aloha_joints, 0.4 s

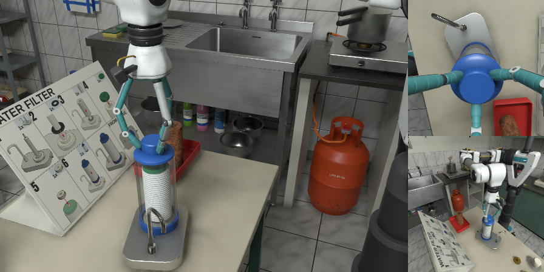R joints 94 11 -93 79 -86 88 -72, 510 97 236, 0 0 -100, 76 -65 0, 41, tips 0 -25 198, 24 13 199, -23 14 199. Torso joints 482. Camera 229 685 618, 25 -83 -49, -96 -29 0
[1.643, 0.190, -1.627, 1.380, -1.502, 1.544, -1.252, 0.23, 0.000, -0.025, 0.198, 0.024, 0.013, 0.199, -0.023, 0.014, 0.199, 0.482]

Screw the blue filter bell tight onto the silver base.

[1.645, 0.188, -1.635, 1.371, -1.496, 1.538, -0.888, 0.15, 0.000, 0.006, 0.186, -0.019, -0.010, 0.179, 0.019, -0.010, 0.179, 0.483]
